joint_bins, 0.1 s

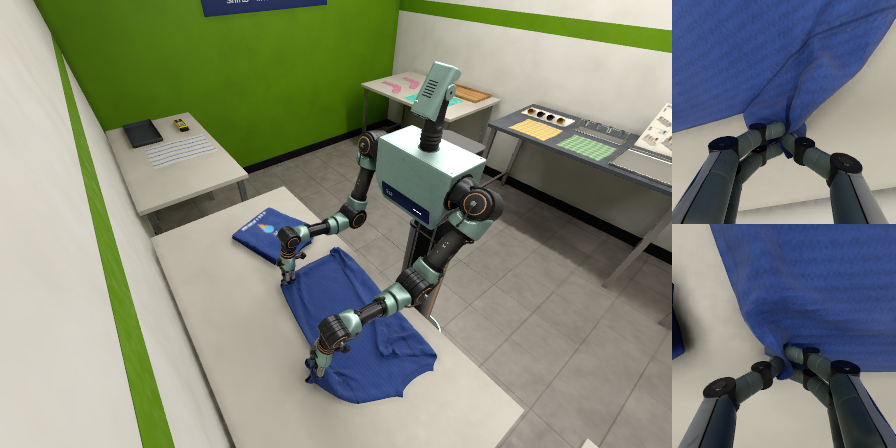R joints 12 -1 91 -1 -93 -86, 523 -236 839, 17 -1 -99, 7 100 0, 0, tips 0 -8 142, 12 8 144, -12 8 144. L joints 31 -5 68 4 -87 -116, 625 161 872, 20 -16 -97, 48 88 -4, 0, tips 0 6 142, 12 -7 144, -12 -6 144. Torso joints 788. Base. Camera 828 562 1895, -43 -61 -67, -81 59 0

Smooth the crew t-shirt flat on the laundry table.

124 128 134 129 130 128 0 128 128 128 128 128 128 128 128 128 122 129 140 131 124 131 0 128 128 128 128 128 128 128 128 128 128 128 128 128
